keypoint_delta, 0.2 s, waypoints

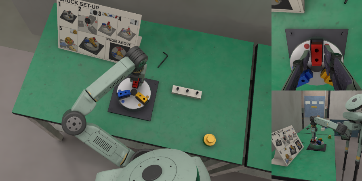R 20 1304 531, 0 100 0, 97 0 -22, 35. Base. Camera 2256, 1 94 34, 100 -1 0

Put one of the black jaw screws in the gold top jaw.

R500495500500500500500500500 B500500500
